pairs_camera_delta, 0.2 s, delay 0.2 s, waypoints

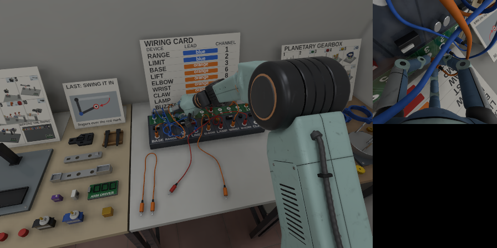R -51 -55 797, -64 21 74, -56 -79 -26, 13, tips 0 -19 146, 12 4 144, -12 5 144. Base. Camera 598, 0 -70 -72

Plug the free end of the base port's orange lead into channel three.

position x=+0 y=+3 z=+3 rotation rx=-2.0 ry=+2.5 rz=-2.5 grip=-13 thumb thumb_x=+0 thumb_y=+0 thumb_z=+1 index index_x=-12 index_y=-1 index_z=-5 middle middle_x=+12 middle_y=-3 middle_z=-6 | base forward=-1 left=+1 turn_left=+0.0
